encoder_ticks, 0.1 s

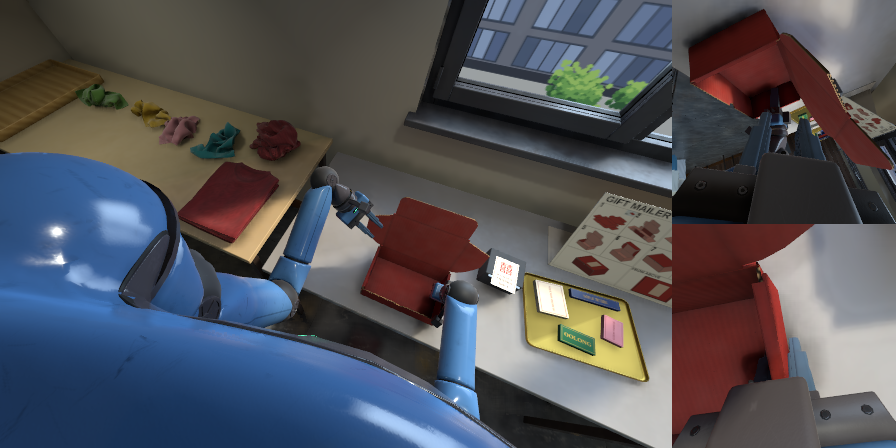R joints -6 -3 90 -2 -71 5, 475 -183 783, 28 0 -96, 1 -100 1, 13. L joints 5 11 103 45 -105 70, 504 98 994, 9 -68 -73, 83 -35 43, 30. Torso joints 750. Base. Camera 89 31 1662, 48 23 -85, 43 -90 0
1984,2018,3068,2026,1241,2106,13,2102,2168,3218,2563,851,2840,30,750,0,0,2048

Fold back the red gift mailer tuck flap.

1984,2027,3040,2023,1254,2108,0,2121,2200,3170,2622,845,2904,30,749,0,0,2048
